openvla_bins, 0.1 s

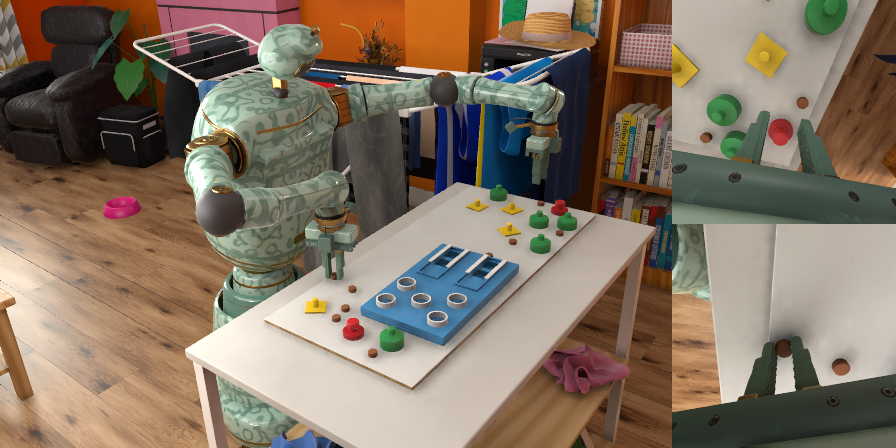R -4 113 1532, 6 90 43, 93 10 -34, 18. L 546 -127 1773, 6 90 43, 59 -38 72, 33. Base. Camera 786, -6 -90 -43

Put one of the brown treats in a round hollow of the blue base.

128 122 125 128 128 128 1 128 128 128 128 128 128 77 128 128 128
